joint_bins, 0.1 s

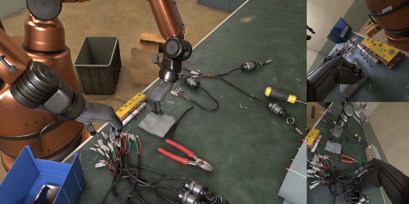R joints -21 34 -21 104 44 28 -87, 518 -71 193, 0 0 -100, 62 79 0, 24, tips 12 21 104, 18 58 105, 3 57 105, -11 58 102. L joints 50 62 46 94 -34 46 -85, 462 201 16, 0 1 -100, 0 100 1, 0, tips 11 -41 102, 18 -39 105, 3 -41 105, -10 -40 102. Torso joints 79. Camera 933 -371 755, -47 55 -69, 79 61 -5

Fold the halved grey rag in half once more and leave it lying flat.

128 128 128 128 128 128 128 76 128 128 128 128 128 128 128 128 128 128 128 128 128 127 128 129 128 128 128 31 128 130 128 127 125 128 128 125 127 128 128 128 128
